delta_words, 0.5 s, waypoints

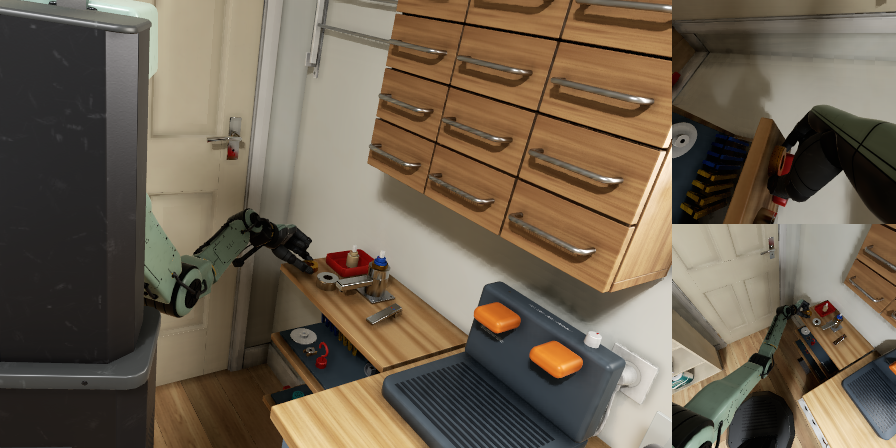R 29 683 1333, 82 57 4, -4 0 100, 28, tips 19 23 149, 20 89 150, 8 53 89, -13 48 79. Base. Camera 701, 6 38 92, 99 -16 0

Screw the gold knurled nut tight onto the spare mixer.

R right 16 up 38 near 8 close 17t502535491i505464489m500500492r500500494
